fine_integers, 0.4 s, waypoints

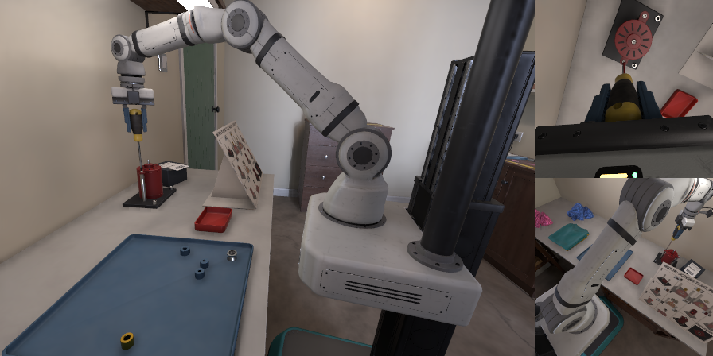R 731 -76 1043, 1 -1 -100, -77 -64 0, 33. Base. Camera 156 613 1164, 19 -93 -31, -97 -22 6
73138,-7576,104326,28374,-13360,137,3332,0,0,0

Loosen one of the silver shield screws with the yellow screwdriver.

73208,-7644,103799,30655,-6831,52,2409,0,0,0
